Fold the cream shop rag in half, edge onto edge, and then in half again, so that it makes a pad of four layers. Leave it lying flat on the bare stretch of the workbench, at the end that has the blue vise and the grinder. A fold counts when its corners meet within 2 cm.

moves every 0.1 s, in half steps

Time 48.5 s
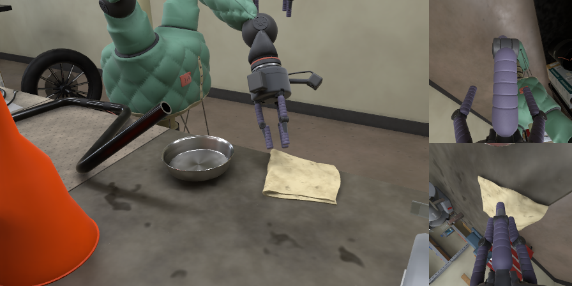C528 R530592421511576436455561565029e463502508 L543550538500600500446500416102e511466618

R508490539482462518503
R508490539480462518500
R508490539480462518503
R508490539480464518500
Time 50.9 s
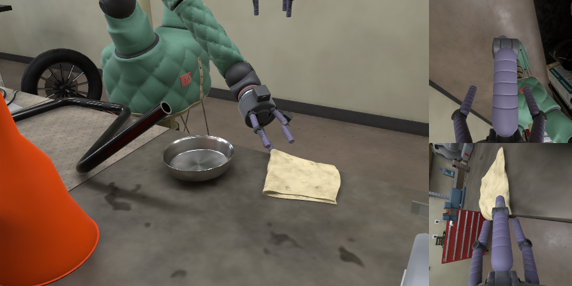C528 R531602435528538412412546492051e460515518 L543550538500600500446500416102e511466617

R523498472
R529498477
R532498476
R533500478
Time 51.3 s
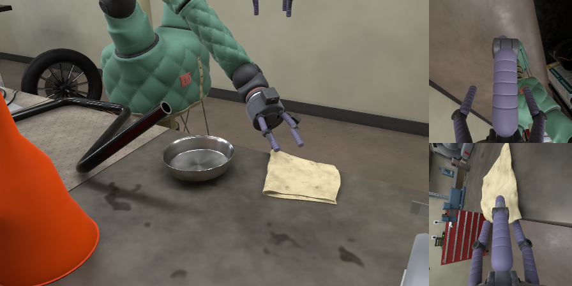C528 R536603431528538412412546492051e463518517 L543550539500600500446500416102e511466618

R534500475
R500496500
R501498502500500500500
hold
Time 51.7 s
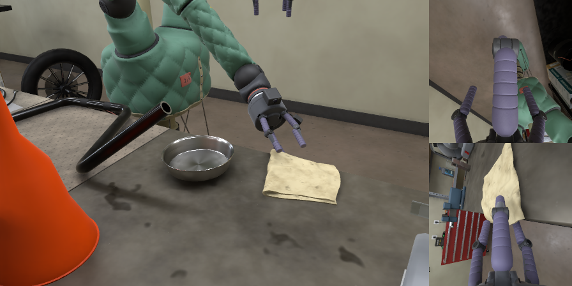C528 R536603431528538412412546492051e464519517 L543550539500600500446500416102e511466617

hold
hold
hold
R510498497498500499500
R520498490
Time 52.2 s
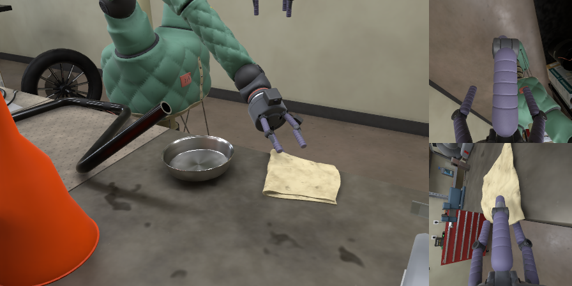C528 R537603431528538412412546492051e464519517 L543550539500600500446500416102e511466617

R531500485
R534500482498500501495
R531500485
R528498488498500501481
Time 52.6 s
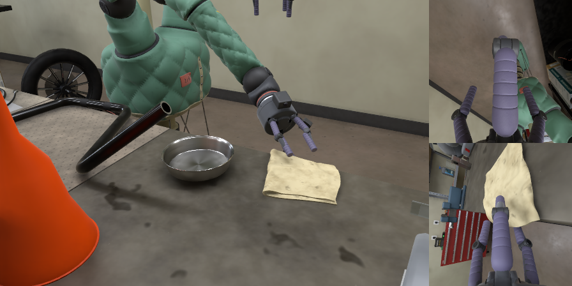C528 R541604428528538412412546492051e468523516 L543550538500600500446500416102e511466618

R519496494
R513492496498498499480
R506494500
hold
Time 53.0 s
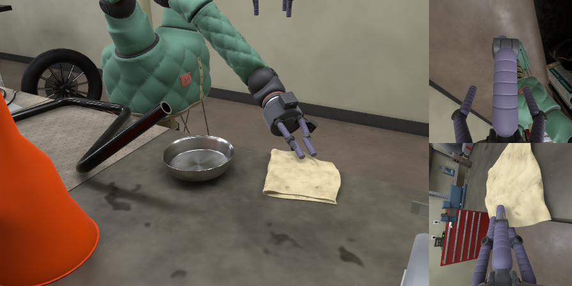C528 R545604427528537412412546491017e469525516 L543550539500600500446500416102e511466618

hold
R501494502500500500483
hold
R498494501
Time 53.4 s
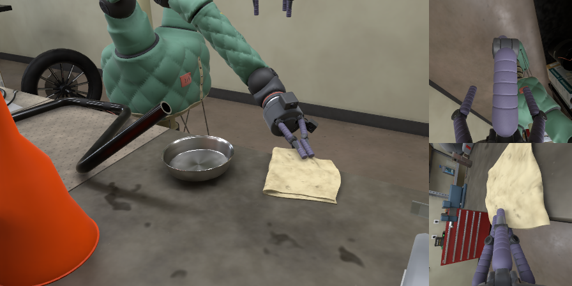C528 R545604427528537412412546491005e469525516 L543550538500600500446500416102e511466618

hold
hold
hold
R498498501
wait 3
Re500514506
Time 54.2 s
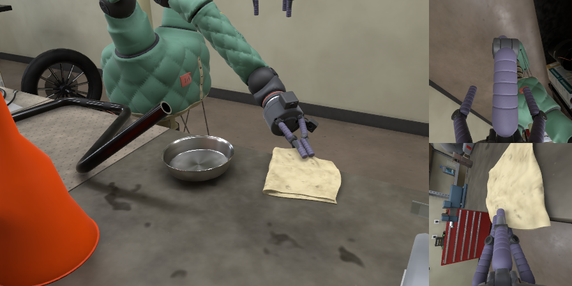C528 R545603427528537412412546491004e469525516 L543550539500600500446500416102e511466617

Re498522513
Re496530520
Re494532523
Re496534522
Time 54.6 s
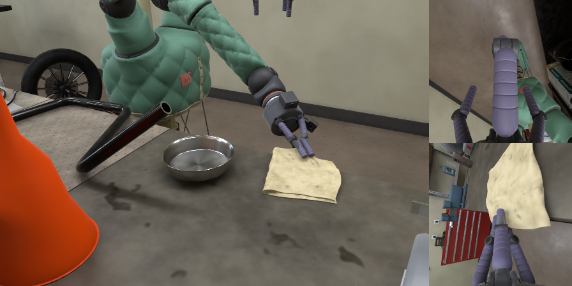C528 R545603427528537412412546491004e468528519 L543550539500600500446500416102e511466617

Re495536525
Re498538521
R497488497508498493500
R494476493521494487500
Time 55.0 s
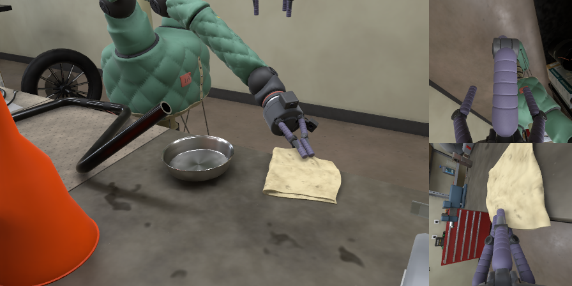C528 R545603427529538412412547492004e467532523 L543550539500600500446500416102e511466617

R492464488532492480500
R492456486537492478500
R492460486541492477500
R492460481543492477500
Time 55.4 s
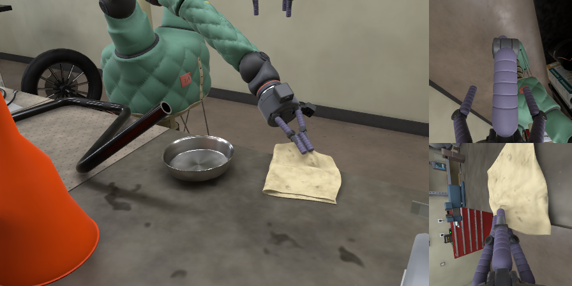C528 R544598424537551422418557498004e462522519 L543550538500600500446500416102e511466618

R491464478541496477500
R488468474539498478500
R489470476534498480500
R490478480528500483500
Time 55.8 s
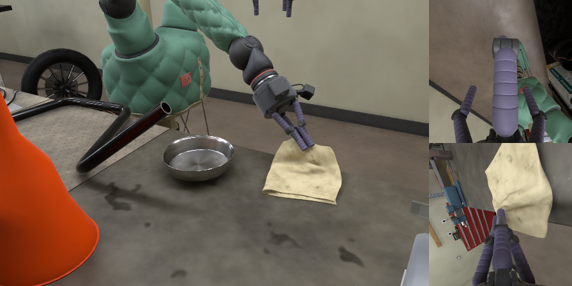C528 R543593419545563436425565511004e459511510 L543550538500600500446500416102e511466618

R492482486522500489500
R492486488519502492500
R492486488517502493500
R492488488517502493500
